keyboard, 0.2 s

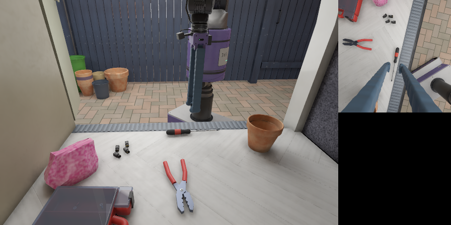R 110 376 782, -1 100 1, -15 -1 99, 46. Camera 1043, 0 47 88, 100 0 0

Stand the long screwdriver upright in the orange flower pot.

> d33 f29 w5 e2
